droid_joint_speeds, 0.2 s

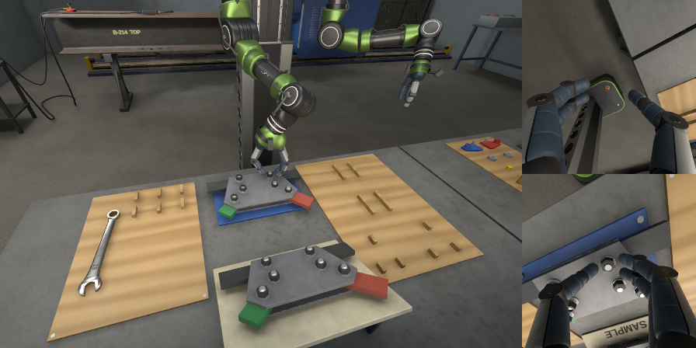R joints -14 14 67 -32 -99 -56, 520 -167 57, 7 4 -100, 33 94 6, 28, tips 0 -24 145, 12 22 147, -12 22 147. L joints 52 -6 108 40 -97 101, 349 452 164, -1 0 -100, 83 -56 0, 55, tips 0 37 146, 12 -35 146, -12 -36 146. Torso joints 843. Base. Camera 1085 -387 537, -73 25 -63, 29 96 4

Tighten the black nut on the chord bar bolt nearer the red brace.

[-0.02, -0.05, 0.01, -0.09, 0.22, -0.22, 0.78, 0.000, 0.000, 0.000, 0.000, 0.000, 0.000, 0.000, 0.000, 0.000, 0.00, 0.00, -0.01, 0.00, 0.00, 0.00, 0.56, 0.000, 0.000, 0.000, 0.000, 0.000, 0.000, 0.000, 0.000, 0.000, 0.000, 0.000, 0.000, 0.00]
